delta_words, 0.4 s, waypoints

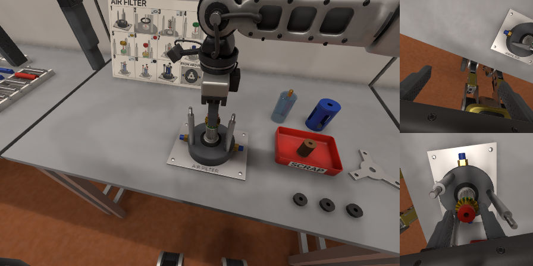R 32 283 298, 0 100 0, 12 0 99, 42. L -204 113 233, 0 100 0, 100 0 -9, 110. Base. Head 5 50. Camera 427, 0 77 64, 100 0 0

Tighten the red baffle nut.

R right 0 ccw 27 L right 0 B500500500 E500499
